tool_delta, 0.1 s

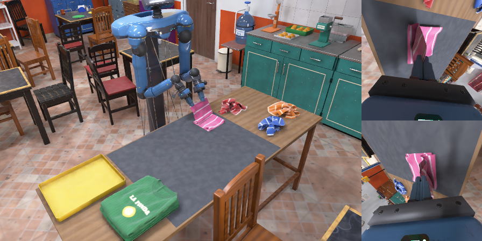R 48 1046 1762, 52 78 -35, -51 61 60, 2. L 133 1049 1832, 26 78 -57, 50 -61 -61, 6. Base. Camera 1981, -2 56 83, 100 3 0

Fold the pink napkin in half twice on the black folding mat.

R500500500500500500498 L500500500500500500494 B500500500
